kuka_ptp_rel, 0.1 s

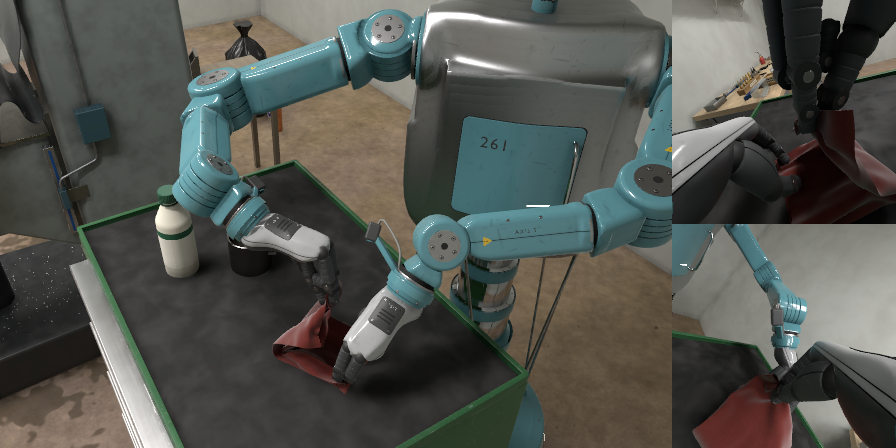R joints 60 65 -54 94 127 -61 -64, 474 -250 104, 9 36 -93, 23 90 37, 0, tips 15 43 126, 17 57 127, 6 45 63. L joints 81 -11 -92 62 47 -52 79, 515 -211 16, -8 -34 -94, -97 25 -1, 10, tips 15 -29 124, 15 -66 125, 7 -43 74. Torso joints 361. Camera 1059 -100 687, -78 -18 -61, -23 97 0

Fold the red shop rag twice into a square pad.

R: PTP_REL {A1 -0.01, A2 0.04, A3 0.01, A4 0.07, A5 0.00, A6 0.03, A7 0.02}
R: GRIP(0.4)
L: PTP_REL {A1 0.38, A2 0.36, A3 0.27, A4 0.88, A5 0.11, A6 -0.59, A7 0.18}
L: GRIP(19.7)
L: SET_thumb({thumb_x 0.3, thumb_y 1.1, thumb_z -0.1})
L: SET_index({index_x 0.2, index_y -1.0, index_z -0.1})
